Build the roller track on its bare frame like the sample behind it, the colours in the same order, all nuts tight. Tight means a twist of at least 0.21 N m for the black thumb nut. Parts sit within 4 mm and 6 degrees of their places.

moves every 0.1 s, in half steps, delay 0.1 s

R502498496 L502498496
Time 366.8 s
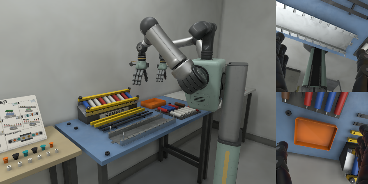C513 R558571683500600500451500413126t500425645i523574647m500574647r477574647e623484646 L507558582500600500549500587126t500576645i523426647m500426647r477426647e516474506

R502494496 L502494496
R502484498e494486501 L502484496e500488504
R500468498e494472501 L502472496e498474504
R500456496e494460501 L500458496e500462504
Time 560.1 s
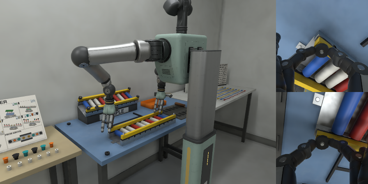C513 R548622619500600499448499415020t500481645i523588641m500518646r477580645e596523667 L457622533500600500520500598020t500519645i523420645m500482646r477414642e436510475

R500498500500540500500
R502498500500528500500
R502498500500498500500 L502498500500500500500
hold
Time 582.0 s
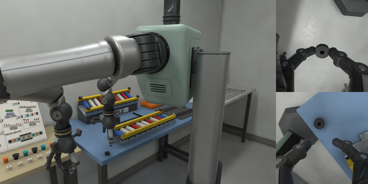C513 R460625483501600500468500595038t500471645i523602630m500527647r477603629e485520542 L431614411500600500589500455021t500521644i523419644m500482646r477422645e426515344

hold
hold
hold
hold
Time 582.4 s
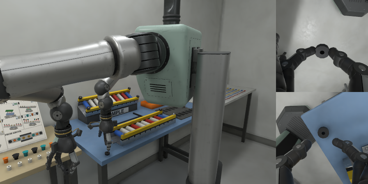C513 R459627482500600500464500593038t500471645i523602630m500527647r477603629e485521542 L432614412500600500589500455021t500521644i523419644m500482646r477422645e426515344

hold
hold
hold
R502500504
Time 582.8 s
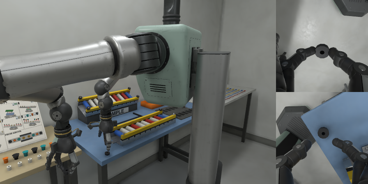C513 R459627482500600500464500593038t500471645i523602630m500527647r477603629e485521542 L431614412500600500589500455021t500521644i523419644m500482646r477422645e427515344

hold
hold
hold
R502506500
R502518502
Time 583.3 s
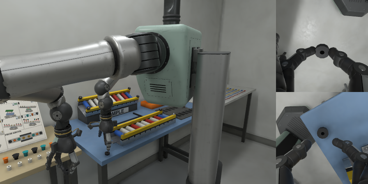C513 R459628482500600500464500593038t500471645i523602630m500527647r477603629e485521542 L431614412500600500589500455021t500521644i523419644m500482646r477422645e426515344

R500534502
R500544500t500502500m500498500
R500538500t500505500m500495500
R502526502t500505500m500495500
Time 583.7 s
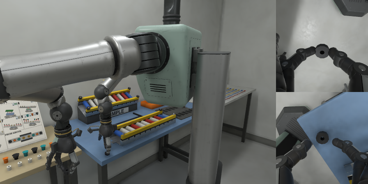C513 R459635482500600500464500593037t500472645i523602630m500526647r477603629e485526540 L431614412500600500589500455021t500521644i523419644m500482646r477422645e426515344

R504512500t500505500m500495500
R504504500t500505500m500495500
Rt500505500m500495500
Rt500505500m500495500
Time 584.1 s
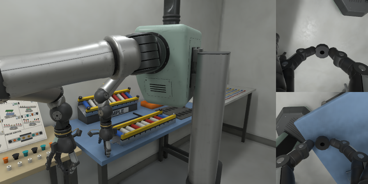C513 R459638482500600500464500593025t500477645i523602630m500520647r477603629e485528539 L431614412500600500589500455021t500521644i523419644m500482646r477422645e426515344

Rt500501500m500498500r500499501
Rt500505498i500499501m500491497r500497503
Rt500510496i500496504m500484493r500494505
Rt500513495i500492506m500480491r500494505
R502494502i500492506m500481492r500494505
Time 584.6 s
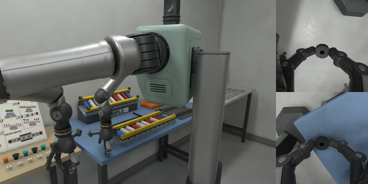C513 R459638482500600500464500593021t500479645i523600631m500518646r477599632e485528539 L431614412500600500589500455021t500521644i523419644m500482646r477422645e426515344

R502472502t500513495i500494505r500494505
R507448505500502500500i500493504m500481493r500494505 L504498504
R518424518500508500500i500493504r500493505 L512498519500504500500
R536412532500512500500i500493504 L522498538500508500500
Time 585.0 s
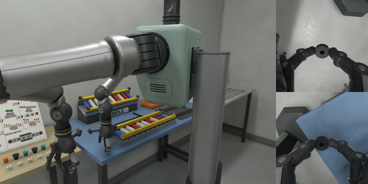C513 R459633483500600500465500594020t500480644i523593637m500518646r477594637e485524541 L431614412500600500589500455021t500521644i523419644m500482646r477422645e426515345

R554418550500518500500t500512496i500493504 L535498567500512500500
R567434565500524500500i500493504m500480492r500498501 L546498590500516500500e458498609
R579464576500528498500i500493504r500497501 L549498601500520500500e460490633
R585488581500528498500 L548498603500520502500e469482638
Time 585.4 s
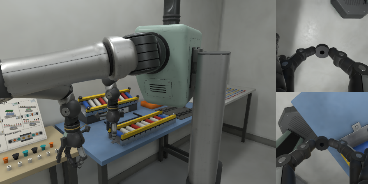C513 R469616492499600500478500598020t500480644i523584642m500518646r477588640e495514555 L438614425501600500585500448021t500521644i523419644m500482646r477422645e420516360

R587496579502530498500i500496502r500496502 L553500601500520500500e483494637
R585496575502530500500r500494503 L553498599500520500500e496504631
R585496575500530500500 L553496597500518500500e506504624
R587498577500530500500 L553494599502520500500e514482627
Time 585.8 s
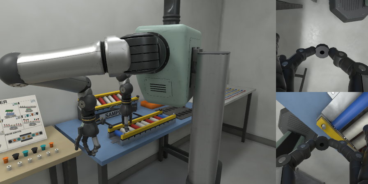C513 R489614512500600500503500600020t500480644i523578645m500518646r477583643e522511573 L449614450500600500575500434021t500521644i523419644m500482646r477422645e415515396

R587500577500530500500r500496502 L553496601502520500500e524482624
R585500575500530500500 L549498601500520500500e533496615
R583500575502530498500 L547500601500520500500e540504606
R580498572502530498500 L547500599502518500500
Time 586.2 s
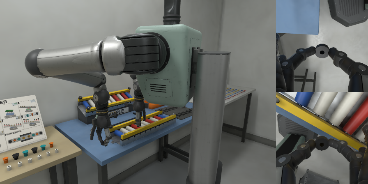C513 R507614530499600500525500597020t500480644i523578645m500518646r477579645e554509579 L460614473500600499564499423021t500521644i523419644m500482646r477422645e422513422

R582498571500530500500 L545500598502518500500
R584498573500530500500 L545498596502520500500
R585498575502530500500 L549500595502520500500
R583498577502530500500 L548502589502518502500e567498581
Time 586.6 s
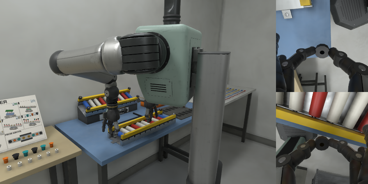C513 R524614546500600500546500589020t500480644i523578645m500518646r477578645e586508574 L469614495501600500553499415021t500521644i523419644m500482646r477422645e433515441

R583500579500530500500e610498440 L538502568502516502500
R583498579500530500500e596500439 L523500546502510500500
R583498575502530500500e582502441 L510500519
R580498574502530498500e563500451 L502498502500502500500
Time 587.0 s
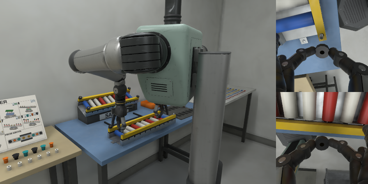C513 R542614565500600500565500576020t500480644i523578645m500518646r477578645e609507561 L476615509500600500544500410021t500521644i523419644m500482646r477422645e442514450

R578500574502530500500e548500457
R581500576502530500500e538496464
R581500576500530500500e523498475
R580502574500528500500e516500482
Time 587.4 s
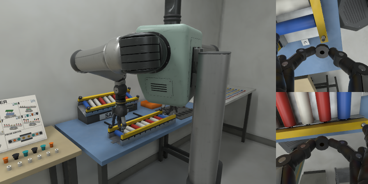C513 R559614581500600500581500559020t500480644i523578645m500518646r477578645e618507552 L476615509500600500544500410021t500521644i523419644m500482646r477422645e442514451

R563500558502522500500e509504489
R544498537502516500500
R522498516 L500500496
R508498501
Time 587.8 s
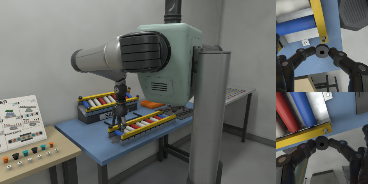C513 R571615593500600500589500547020t500480644i523578645m500518646r477578645e620507550 L476615509500600500544500410021t500521644i523419644m500482646r477422645e442514451

hold
hold
hold
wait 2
R500496496
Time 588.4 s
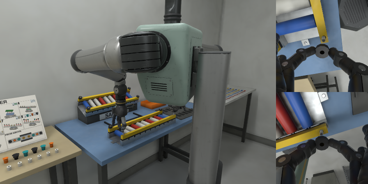C513 R571615593500600501588500547020t500480644i523578645m500518646r477578645e620507550 L476615509500600500544500410021t500521644i523419644m500482646r477422645e442514451

hold
R500498496500502500500
hold
R500498498500500500500
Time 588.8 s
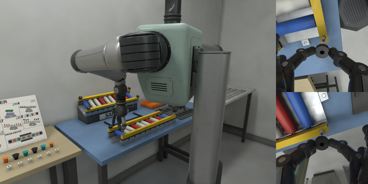C513 R571615593500600500589500546020t500480644i523578645m500518646r477578645e620507550 L476615509500600500544500410021t500521644i523419644m500482646r477422645e442514451

L504498498
R500500502 L508500499
R498504504 L512502501
R497506506 L514504502
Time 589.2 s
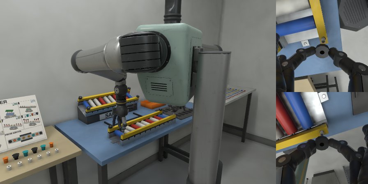C513 R571616594500600500589500546020t500480644i523578645m500518646r477578645e619507551 L477615509500600500544500410021t500521644i523419644m500482646r477422645e443514451

R497506506 L514504502
R498506504 L510506501
R500506500 L504506500
R502506496 L502506498
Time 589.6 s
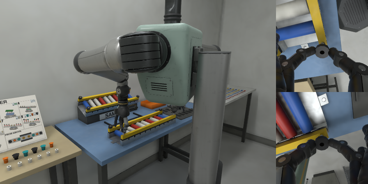C513 R570618595500600500589500546020t500480644i523578645m500518646r477578645e618507553 L479617510500600499544499410021t500521644i523419644m500482646r477422645e445515453

R502508496 L502508496
R502510498 L502510496
R502510498 L502512498
R502510498 L502512498
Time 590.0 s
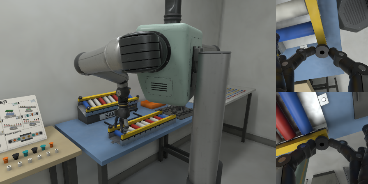C513 R570620595500600500589500546020t500480644i523578645m500518646r477578645e617507553 L480620510500600499544499410021t500521644i523419644m500482646r477422645e445517453

R502508498 L502508498
hold
L502500498
hold
